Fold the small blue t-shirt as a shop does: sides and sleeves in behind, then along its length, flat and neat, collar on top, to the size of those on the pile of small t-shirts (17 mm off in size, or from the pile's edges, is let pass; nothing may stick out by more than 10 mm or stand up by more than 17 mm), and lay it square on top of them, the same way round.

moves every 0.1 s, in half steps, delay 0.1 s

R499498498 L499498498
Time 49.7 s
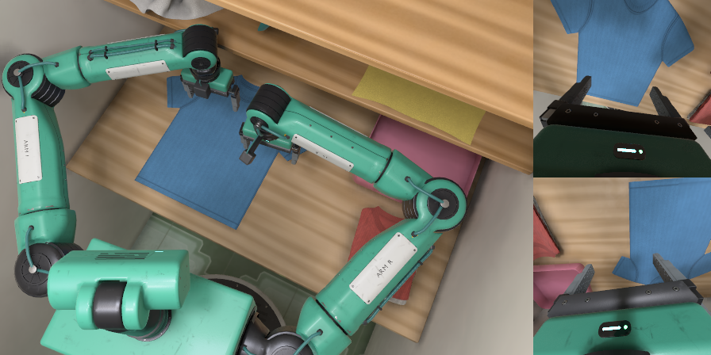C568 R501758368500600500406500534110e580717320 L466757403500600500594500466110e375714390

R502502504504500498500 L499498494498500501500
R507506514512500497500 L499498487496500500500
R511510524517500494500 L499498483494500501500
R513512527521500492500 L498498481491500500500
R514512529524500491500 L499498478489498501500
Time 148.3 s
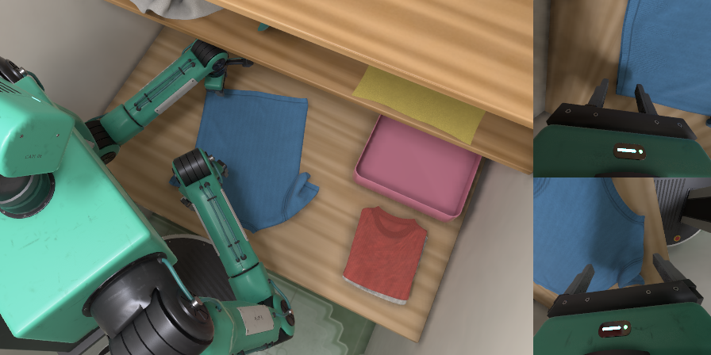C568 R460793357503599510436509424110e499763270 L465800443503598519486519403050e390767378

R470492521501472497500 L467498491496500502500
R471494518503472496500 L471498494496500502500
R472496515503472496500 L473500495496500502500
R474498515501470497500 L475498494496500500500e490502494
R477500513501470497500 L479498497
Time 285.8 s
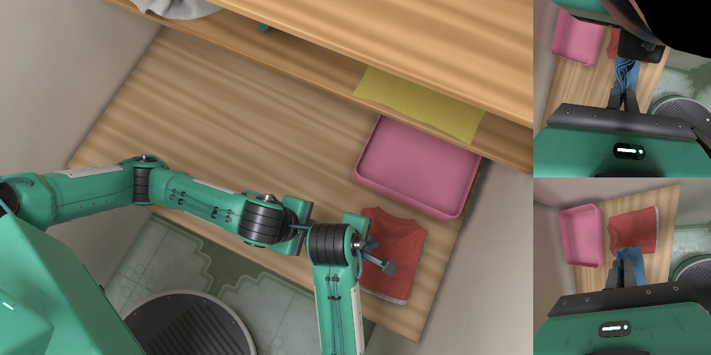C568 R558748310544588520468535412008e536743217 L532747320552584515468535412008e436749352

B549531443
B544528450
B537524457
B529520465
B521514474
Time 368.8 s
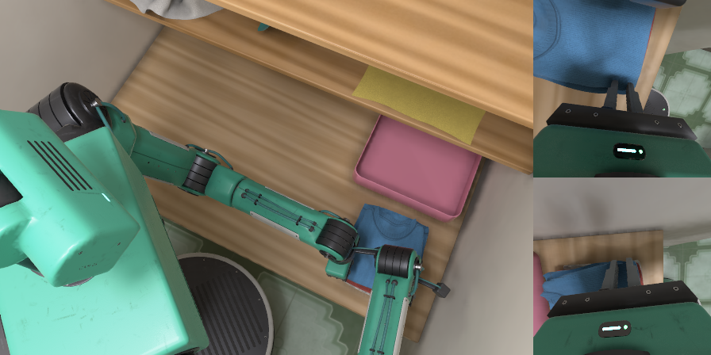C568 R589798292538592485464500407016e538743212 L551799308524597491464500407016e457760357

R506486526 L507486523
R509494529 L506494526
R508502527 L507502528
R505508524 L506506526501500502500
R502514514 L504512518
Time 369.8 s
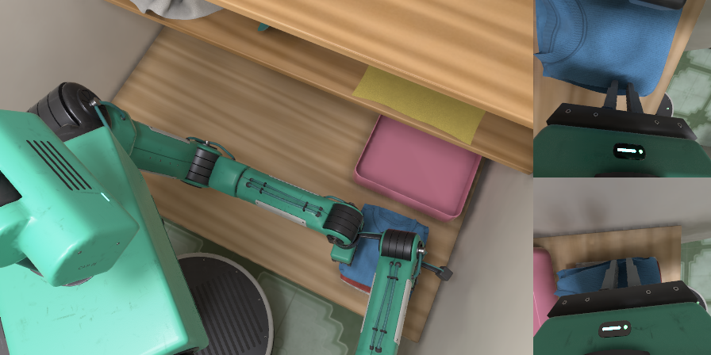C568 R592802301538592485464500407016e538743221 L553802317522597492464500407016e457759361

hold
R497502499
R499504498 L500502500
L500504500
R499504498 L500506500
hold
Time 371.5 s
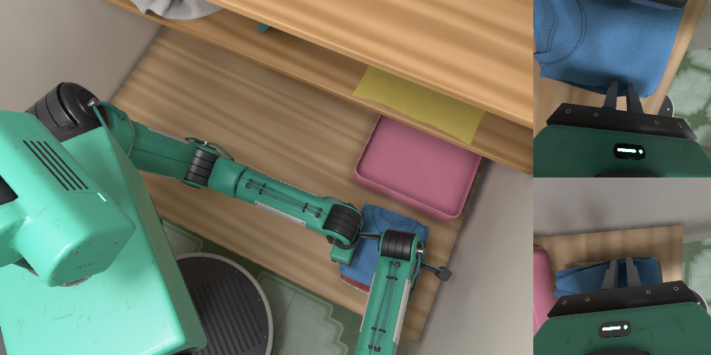C568 R592802301538591485464500407016e538743222 L554802317523597492464500407016e458759361

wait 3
R500496500 L500498500
R500488500 L501488502498500501500
R501482502 L502482504
R500476504 L501478506500500500500
R501474513 L501478511
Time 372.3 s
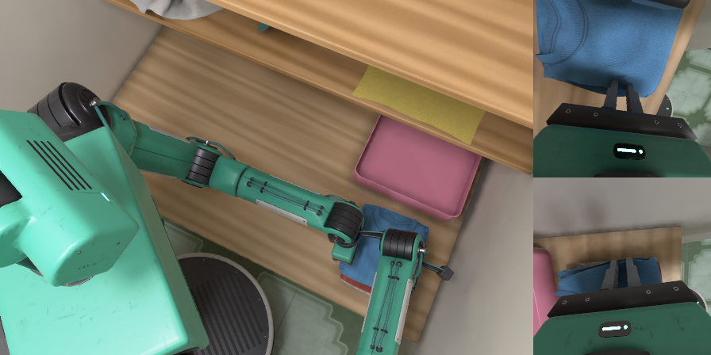C568 R593800301537592485464500407016e539743222 L554800317522597491464499407016e458759362

R503478521 L504480518
R503486525501500502500 L507486523
R504496527 L509492524
R506502526501500502500 L509502524
R505508524501500502500 L508508523
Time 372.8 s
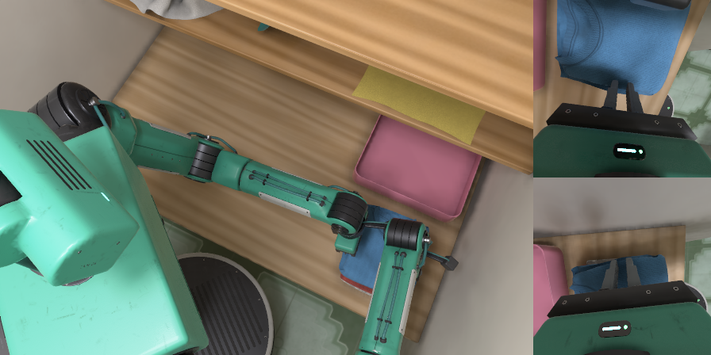C568 R594797307536592486464500407016e541741228 L556796323522597491464500407016e460757365

R503512516501500502500 L504512518
R500516509 L501516511
R497518504 L499520503
R498520501 L498520501
R498512501
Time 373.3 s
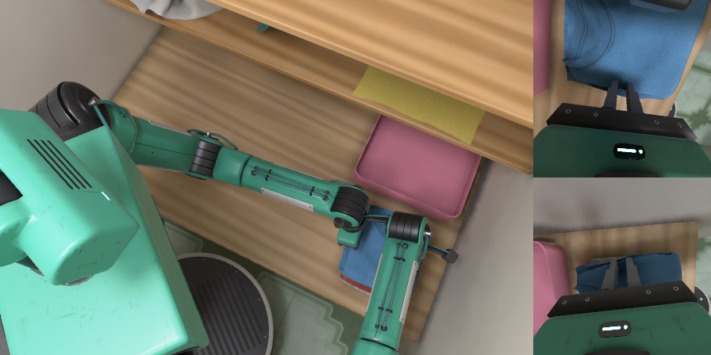C568 R595801310535593486464500407016e540742231 L557801326522597491464500407016e459757365

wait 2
R499502498
hold
L497502499
hold
R499504498 L500504500
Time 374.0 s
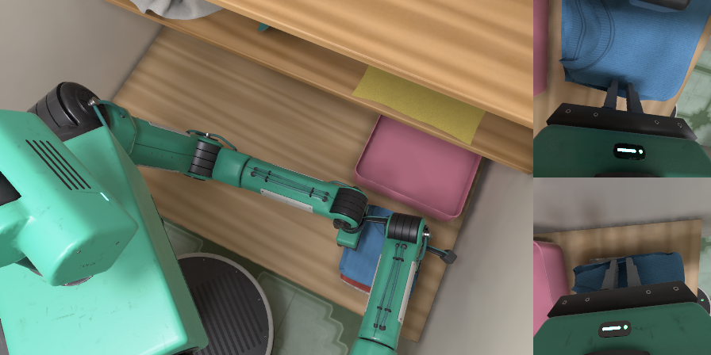C568 R595802310535592486464500407016e540742232 L557802326522597491464500407016e459758365

L500504500
R499504498 L497504499
R502506499 L498506501
L500506500
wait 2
R501506497 L500508500
hold
L497506499
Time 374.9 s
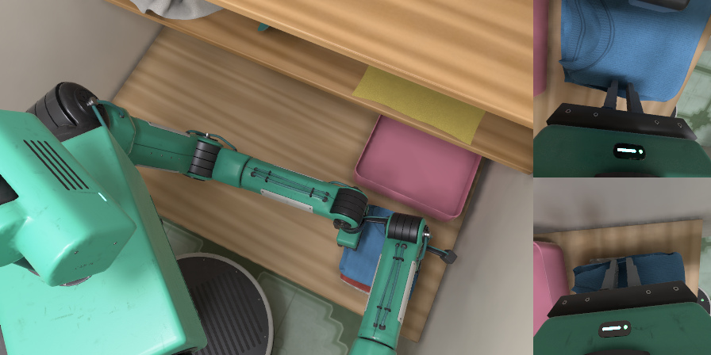C568 R595802310535592486464500407016e540742232 L558802326523597491464500407016e459757365

hold
hold
hold
hold
L500508500
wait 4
R502498499501500502500 L498498501
R500488500 L498488501
R501482502 L502482504
R500476504 L503478505
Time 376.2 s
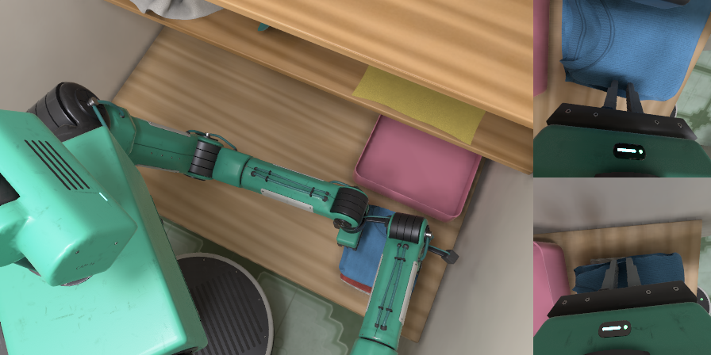C568 R595801310534593486464500407016e540742232 L558801326522597491464500407016e460757365

R501476511 L502478510499500498500
R502478519501500502500 L505480515498500496500
R505484524 L509486520498500496500
R506492526501500502500 L511492524498500496500
R503502525502500504500 L509502524498500496500
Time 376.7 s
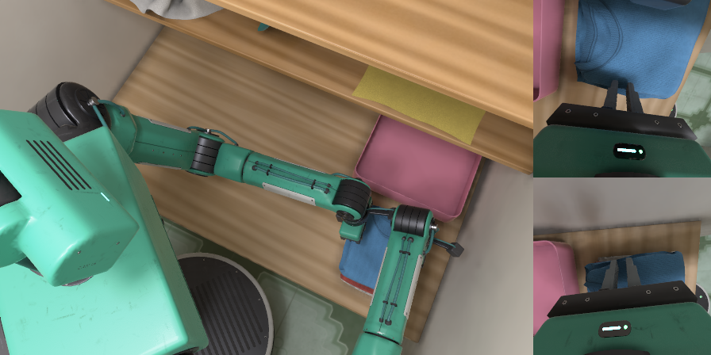C568 R597796315533593487464500407016e542740237 L560796330524597490464500407016e460756368

R504508522 L508510523500500496500
R501514517 L505514515
R500516509 L502516508499500498500
R499518503 L501518502
R498518501 L498518501
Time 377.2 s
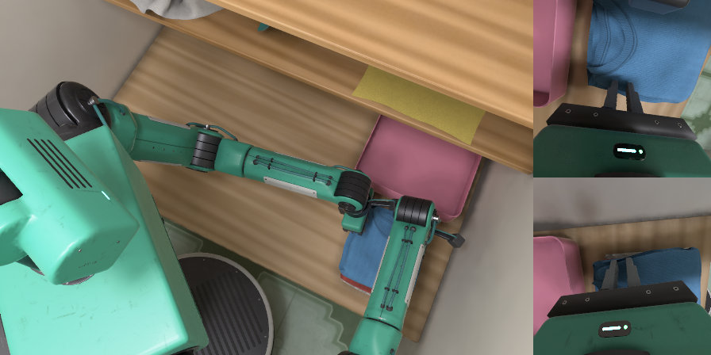C568 R598800319532594487464500407016e541739241 L562800335527596489464500407016e459756369

R497512499 L497512499
R497504499
hold
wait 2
R499502498
R499504498 L497504499
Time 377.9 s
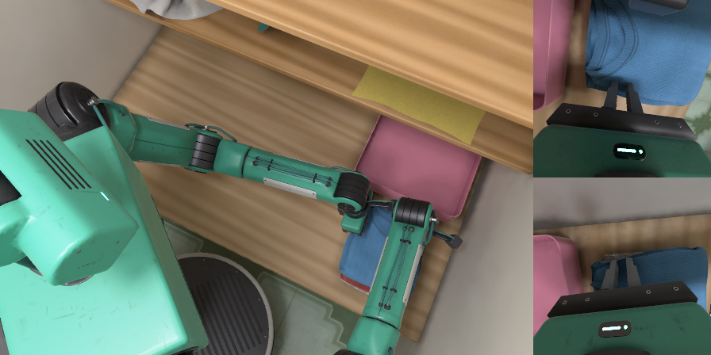C568 R598802319532594487464500407016e541740242 L562802335527596489464500407016e459756369

R499504498 L500506500
R499504498
hold
R501506497 L497506499
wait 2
L500508500
hold
R501508497
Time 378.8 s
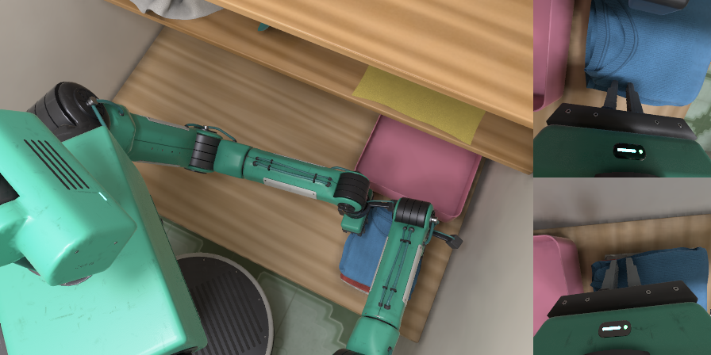C568 R598802319532594488464500407016e541740242 L562802335527596489464500407016e459756369

hold
R499506498
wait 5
R501498497501500502500 L497498499
R501490497 L498490501502500499500
R500484500 L501484502
R499478503 L501478502501500497500
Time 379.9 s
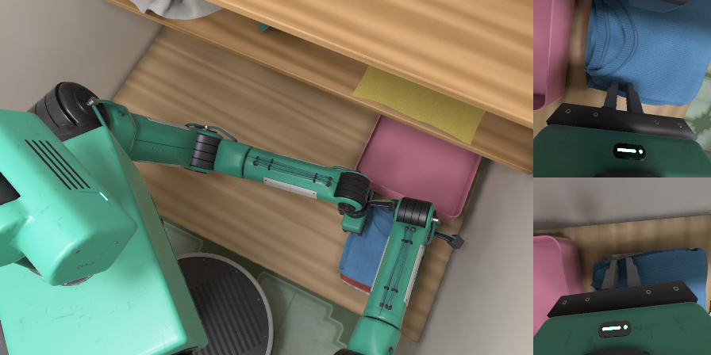C568 R598801319531594488464500407016e541739242 L562801335527596490464500407016e459756369

R499476507501500502500 L501476506498500496500
R500478513 L504478514
R503484521501500502500 L507484519498500496500
R504492522501500502500 L509492520498500496500
R504502522501498502500 L509504520498500496500
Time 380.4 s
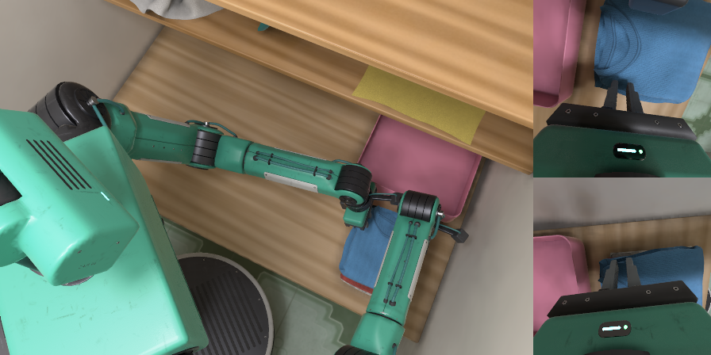C568 R599797323530595488464500407016e543737246 L564796338530595489464500407016e459755372

R502510519501498502500 L506510517500500496500
R501514511501500502500 L503514512
R499514507 L500516504499500498500
R499516503 L500518500
R500518500 L498518501
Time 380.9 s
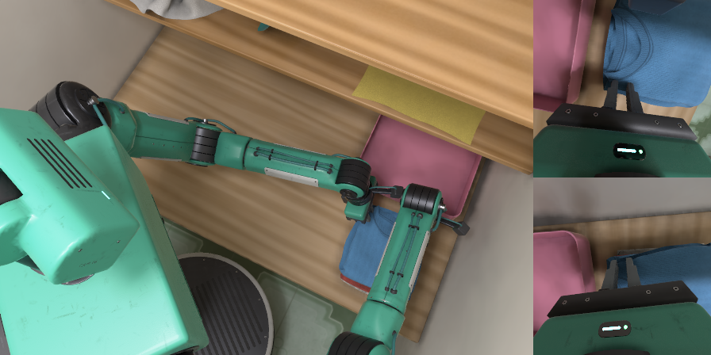C568 R600800327528595489464500407016e542737250 L566800341532594488464500407016e458755373

R499512498 L499512498
L497504499
hold
hold
hold
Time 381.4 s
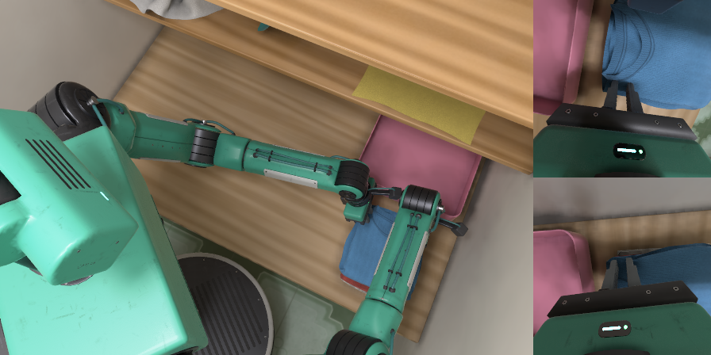C568 R600802327528595489464500407016e542737251 L566802342532594488464500407016e458756372

hold
R499502498 L499502498
R499504498 L499504498
R499506498 L500506500
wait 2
R501506497
L499506498
R499506498
hold
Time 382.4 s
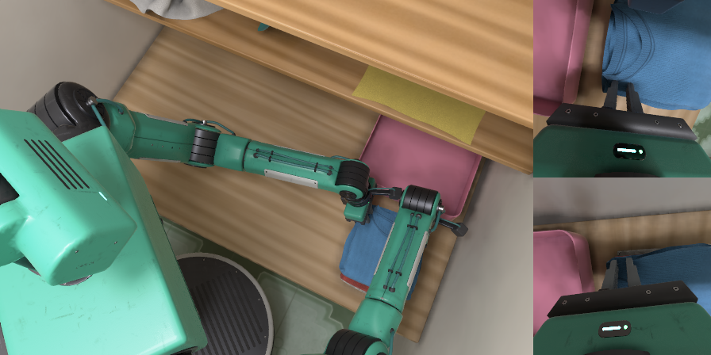C568 R600802327528595489464500407016e542737251 L566802341532594488464500407016e459756372

L500508500
hold
hold
hold
L499506498
R501508497
hold
R499506498
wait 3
R498496496 L497492499
R496484497502502499500 L496478500
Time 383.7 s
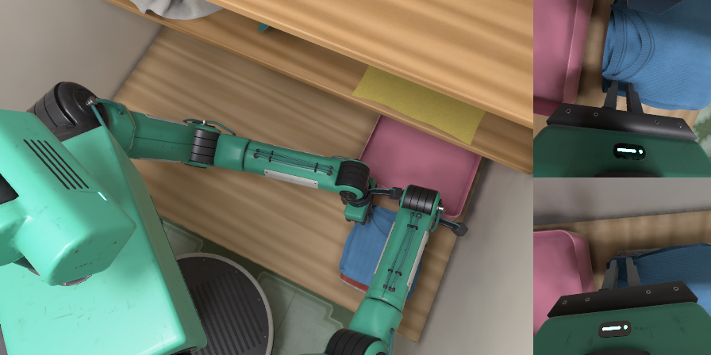C568 R600802327528595489464500407016e542737251 L566801341532594488464500407016e459756372

R496474495 L493472499501498497500
R493466494 L488470497500498496500
R489466494 L480474496497500495500
R486466493499500498500 L474478497497500495500
R484468490498500496500 L466482498497500493500
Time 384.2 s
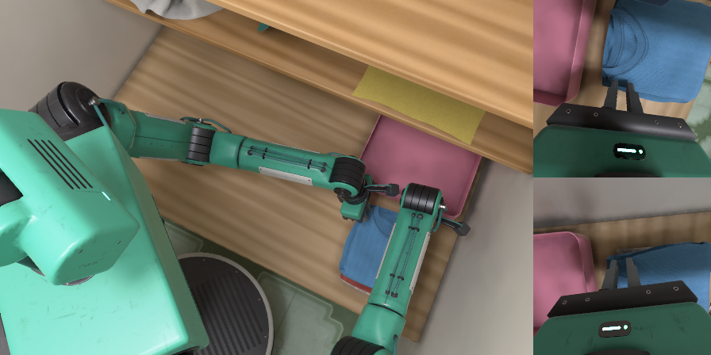C568 R599795326529595489464501407016e543737247 L563795341535593487464500407016e456756374

R482470486498500496516 L459484497496500491515
R476472482497500495500 L454488495496500491500
R474470481497500495519 L451490494496500491530
R474472481497500495500 L453494494498500490500
R474472483497500495516 L456498492498500490516
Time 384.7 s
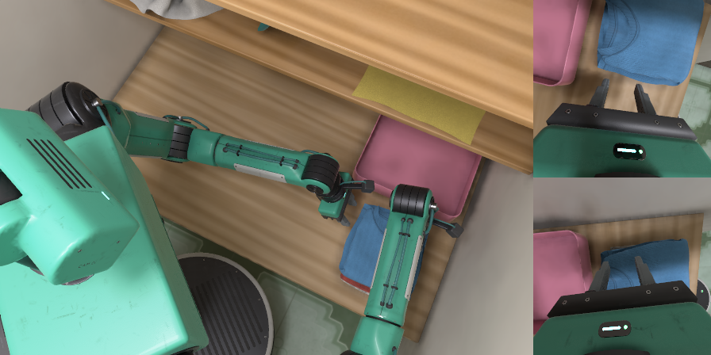C568 R593787322533593488464501407047e543738241 L551792340542589484465500406047e443759377

R476474482497500495500 L459502493496500491500
R477474484497500495515 L461504492496500491515
R473476486497500495500 L460506490497500493500
R473478486496500495516 L462506489497500493516
R476480487497500495500 L464508490497500493500
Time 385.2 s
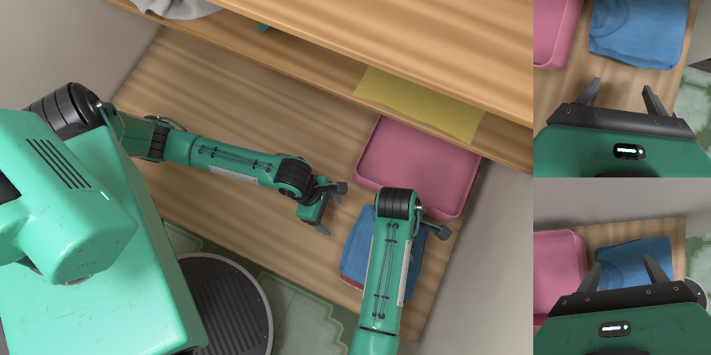C568 R586780317539591485464500407095e543739235 L540793337550585481465500406095e425762379

R477482489497500495515 L466510489497500493515
R477484489498500496500 L469510490498500492500
R480486490498500496500 L473510490499500494500
R488490493 L484506494498500496500
hold
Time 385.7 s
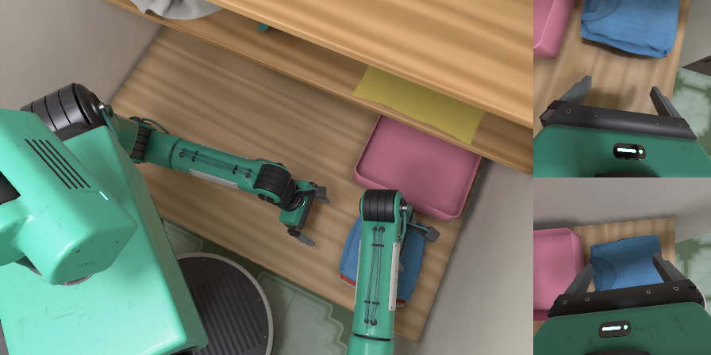C568 R581776315542589484464501407110e542739232 L533796335555581480465500406110e416762378

hold
L499500498
hold
hold
R496498497
L498500496
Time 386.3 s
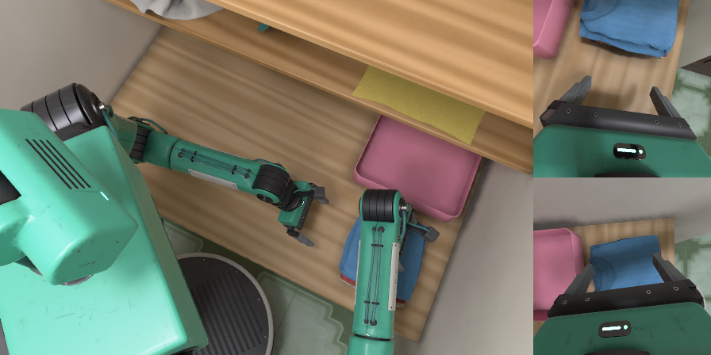C568 R581776315542589484464500407110e542739232 L533796335555581479465500406110e416762378

hold
hold
hold
R482502504 L490496502499502498500
R467506509501500502500 L482494504
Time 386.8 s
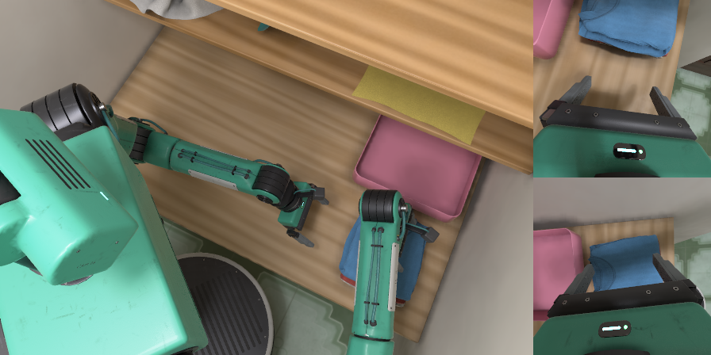C568 R581776315542589484464500407110e542739232 L532796335555581479464500407110e416762378

R457508512500500504500 L478494504499500498500
R455508512500500504500 L478492504498500496500
R452508516502500504500 L476492505
R450510515503500505500 L474494506499500498500
R447510514503500505500 L474494506498500496500
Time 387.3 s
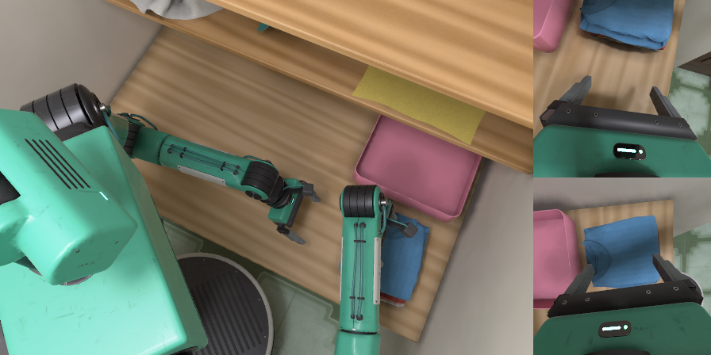C568 R568779319538591485464500407110e538744235 L526795337557579478464500407110e408760381

R448510516503500505500 L472492507
R449510518 L472492507500500496500
R450512515502500504500 L474494506
R451510514503500505500 L476494505499500498500
R453508513503500505500 L478494504499500498500
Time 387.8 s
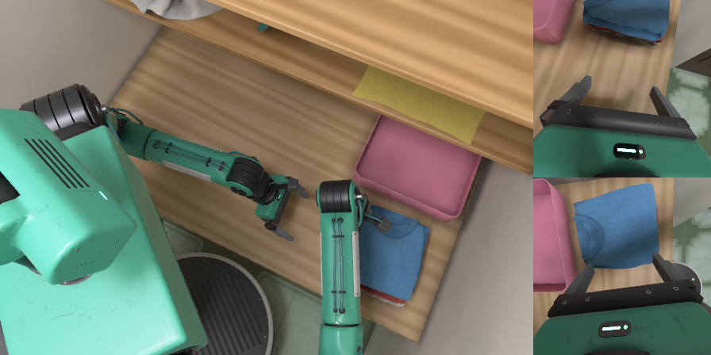C568 R554782324534593487464500407110e532748239 L519793339559578477464500407110e400758384

R459508511502500504500 L478494504499500498500
R465506510502500504500 L482496504499500498500
R478502506 L489496501499500498500
R491500500
hold
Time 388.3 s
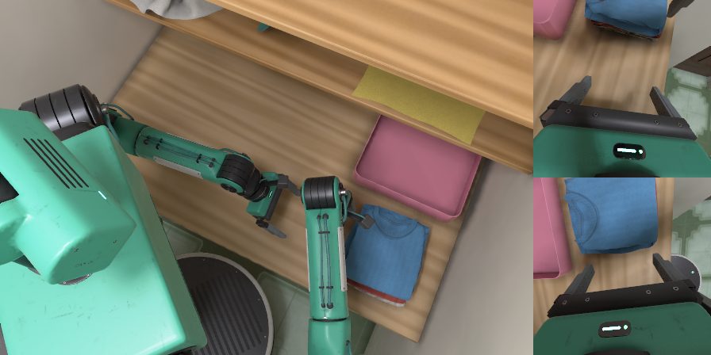C568 R547784326532594488464500407110e529750241 L515792340560577477464500407110e396756386

hold
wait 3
R501500497
hold
hold
hold
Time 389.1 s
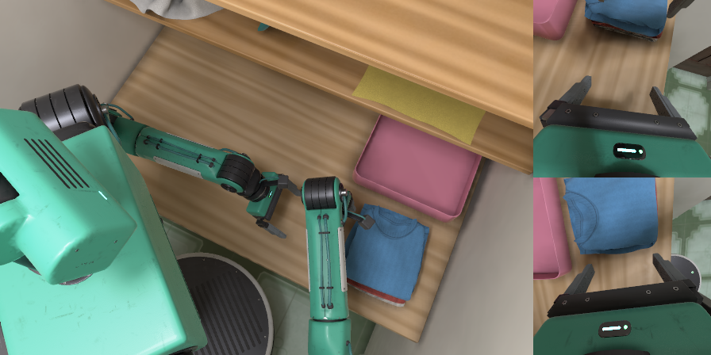C568 R547784326532594488464500407110e529750241 L515792340560577477464500407110e396756386

R505496496 L506500493505508496496
R511494495501500502500 L511500490509514491493
R517492494 L515500491512516488500
R519492493501500502500 L517498490512516488496
R519492493 L516498488512518488500
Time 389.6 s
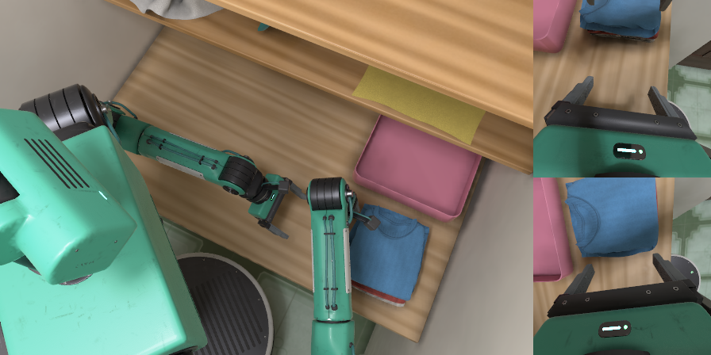C568 R550783325531594488464500407110e531749240 L519793338563574476454510412099e399756388

R520492495501500502500 L516498488514518487496
R520492495 L516498488513518485500
R522492494501500502500 L518498487513518485496
R523490492501500502500 L517500485516518486500
R523490492501500502500 L518498487516518486496
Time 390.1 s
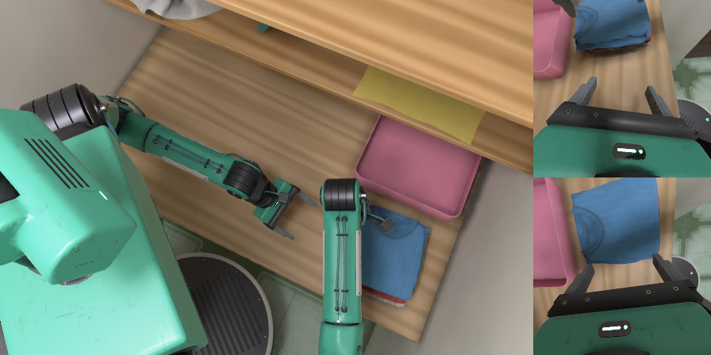C568 R556781324529595488464500407110e533747239 L523793335567569474443526422091e402755390

R522492494502500504500 L518498487516518486500
R522492494 L518500487517518485497
R522490494 L518500487516518483500
R519492493503500501500 L518498487515518484496
R517492494 L518498487517518485500
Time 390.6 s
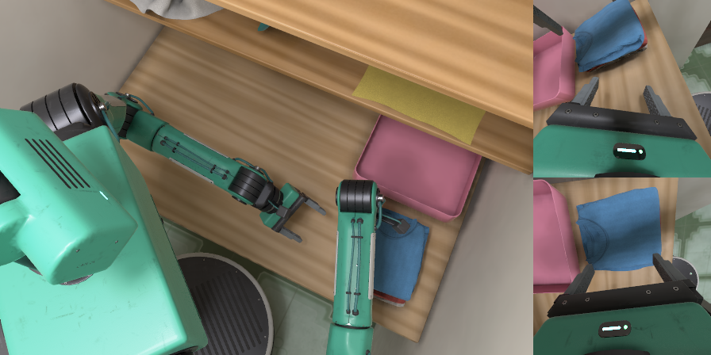C568 R563779323527596490464500407110e536745237 L529793332573563472436548440080e408754393

R517492494501500502500 L517498485517518485496
R517492494 L520498486516516483500
R515494495 L519500489518516483496
L518498487519516484500
R501498497 L518498487519516484497
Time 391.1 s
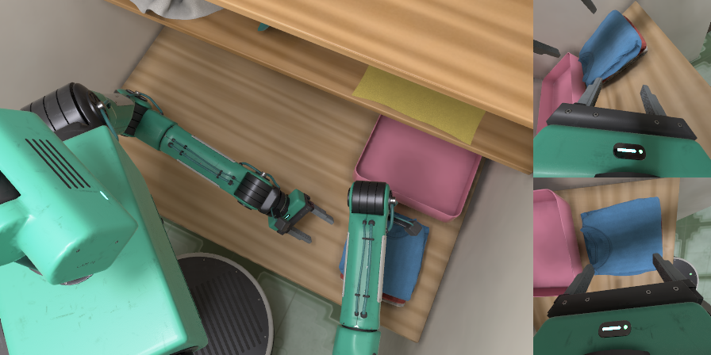C568 R567778322526596490464500407110e538744237 L535793329577557471436566461072e414754394

L518498487518516483500
L518500487516514483496
L518500487517514485500
L518498487519514484496
L518498487519514484500
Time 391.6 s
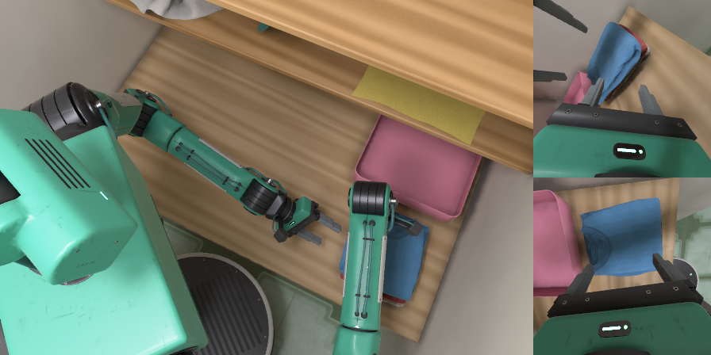C568 R567778322526596490464500407110e538744237 L540793326581550469443580482061e419754394

R499498498501500502500 L516500488517512485496
L517498490517512485500
R499498498500500500500 L516500488517512485497
L516498488517510485500
R497498499 L515498489517510485496
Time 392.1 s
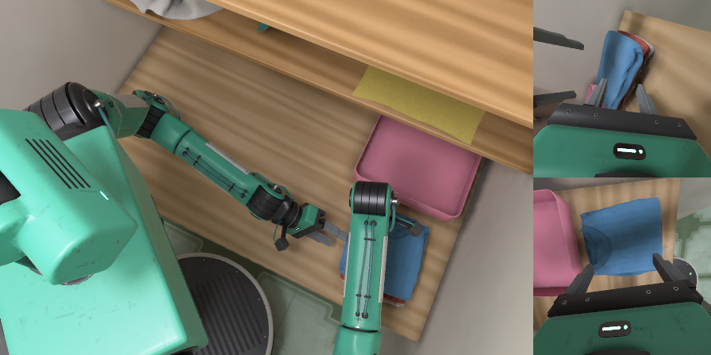C568 R567778322525596490464500407110e538744237 L545793323583545467453588501054e423755393

L515498489516510486500
L514500491516508488500
L508498494
L500498496503502496500
hold
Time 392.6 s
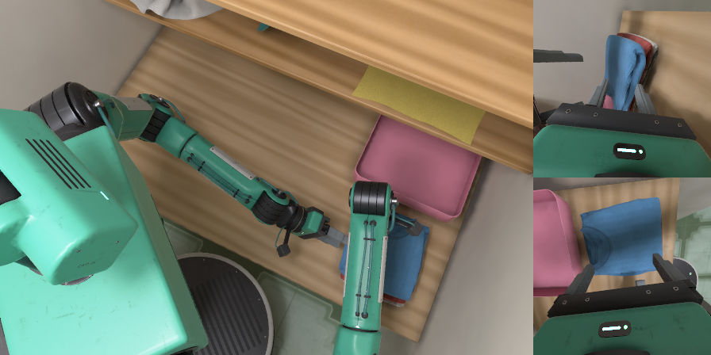C568 R567778322526596490464500407110e538744237 L549793321585540467462591515050e426756391

hold
hold
hold
L502498499
L505498497499498503500
L507500497
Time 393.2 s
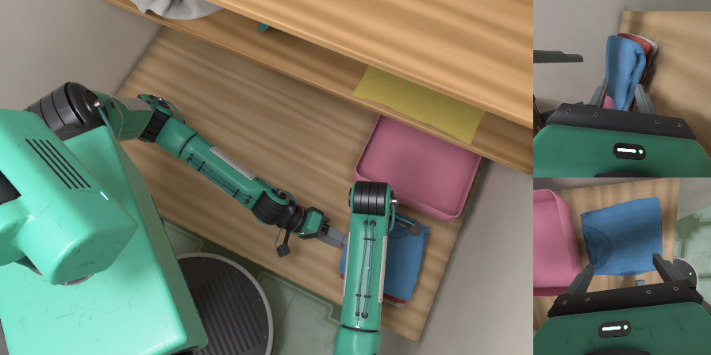C568 R567778322526596490464500407110e538744237 L549793321585541467462591514050e427756391

L509500496
L509498496
L507498497
L507500497
L506500495
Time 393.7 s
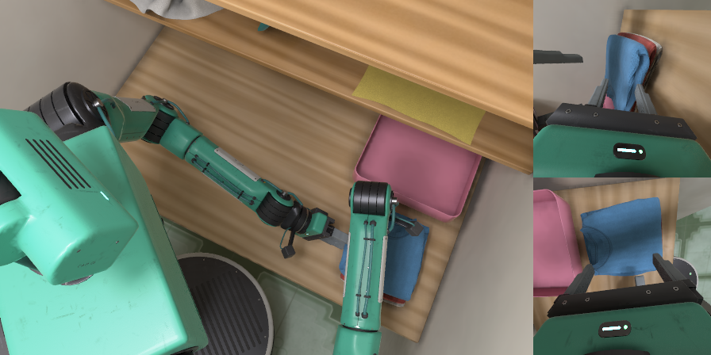C568 R567778322526596490464500407110e538744237 L552794320585541467461591514050e429756390

L506502495
L506502495
L506502495
L506502495
L507502497
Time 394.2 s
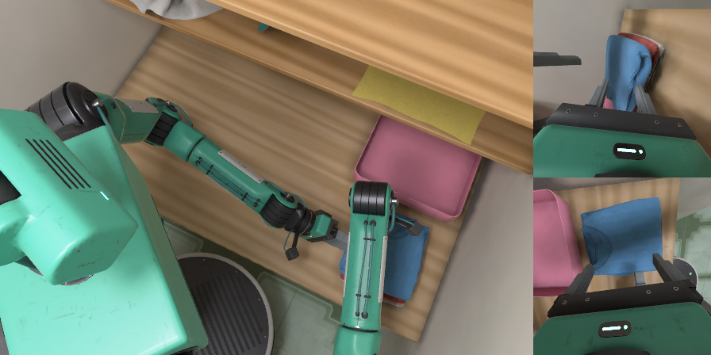C568 R567778322526596490464500407110e538744237 L554795319585541467461591514050e431757388

L507502497
L507500497
L508498494
L506498495
hold
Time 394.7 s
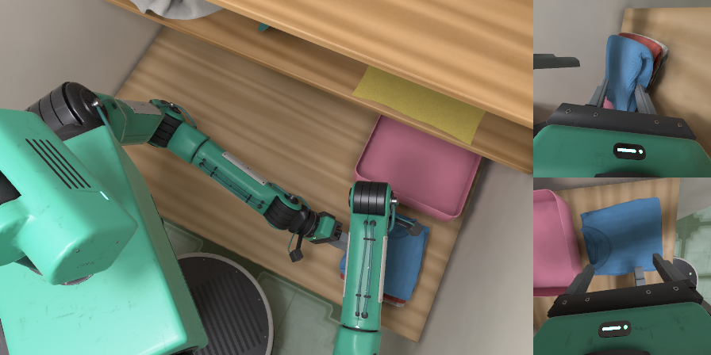C568 R567778322526596490464500407110e538744237 L556795318585541467461591514050e434757387

hold
hold
hold
L500498500
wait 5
L501498497
L503498496501502497500
L505498496
L505500496
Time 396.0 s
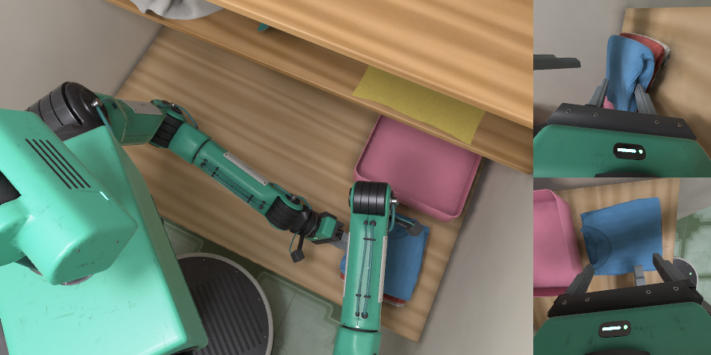C568 R567778322526596490464500407110e538744237 L557795318585541467462591515050e434757387

L505500496
L505500496
L503498496
L501498497
hold
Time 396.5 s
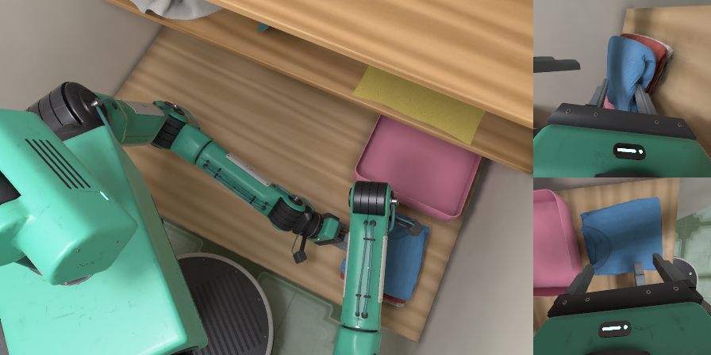C568 R567778322526596490464500407110e538744237 L559795317585540467462591515050e436757386

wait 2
L499500498
L499502498
L499504498
L499504498
L499504498
hold
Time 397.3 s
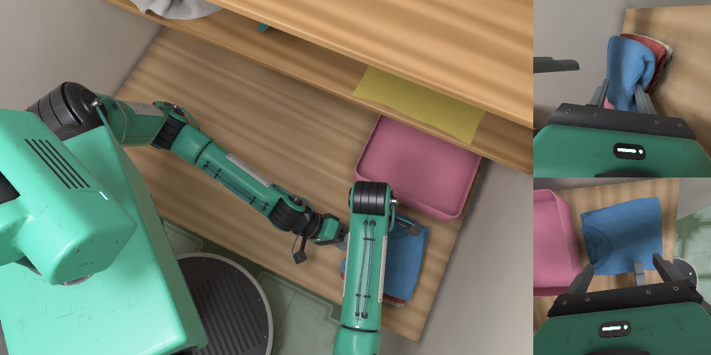C568 R567778322526596490464500407110e538744237 L558795317585540467463592515049e435757386

L499498498
hold
hold
L499500498
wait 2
L500494500501498502500
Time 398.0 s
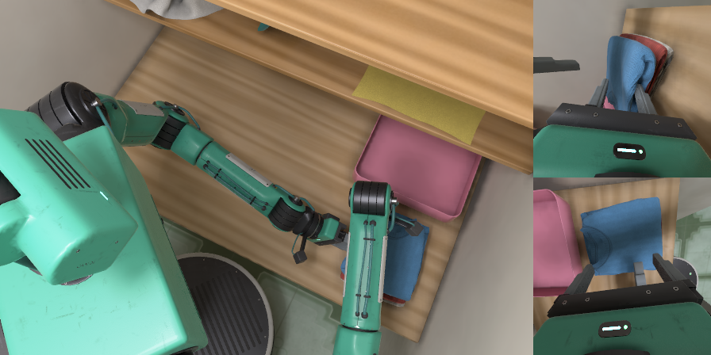C568 R567778322526596490464500407110e538744237 L559795317585540467462591515050e436757386

L498488501
L496486500
L491486500
L487488500
L484492499
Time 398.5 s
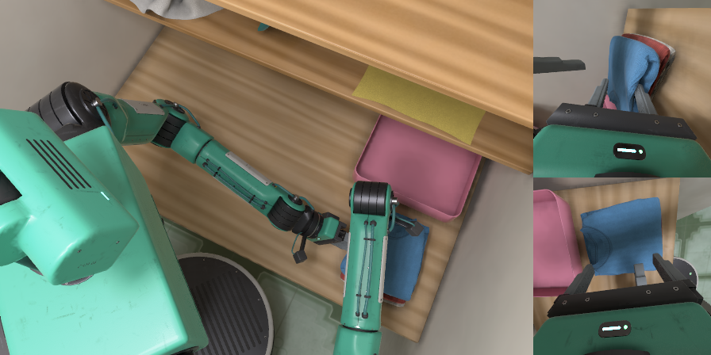C568 R567778322526596490464500407110e538744237 L557792318585541468461591515050e435756388

L484494499
L483494497
L483496497
L485496496
L484496494
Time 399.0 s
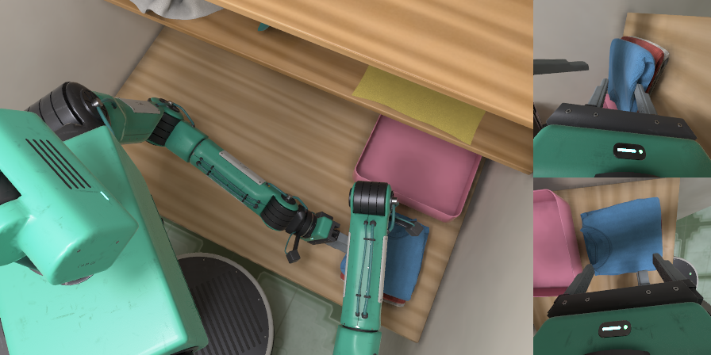C568 R567778322526596490464500407110e538744237 L553792317585541468461591515050e431757388

L486498493
L486500493
L485500492
L487500491
L486502489
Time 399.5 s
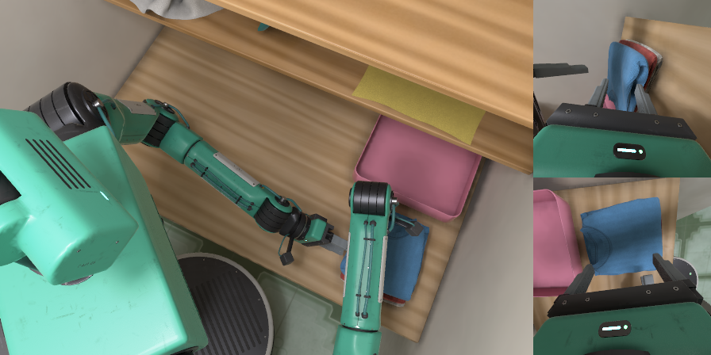C568 R567778322526596490464500407110e538744237 L550791315585541468462591515050e428757387

L485502487
L488502488
hold
L496500497
hold
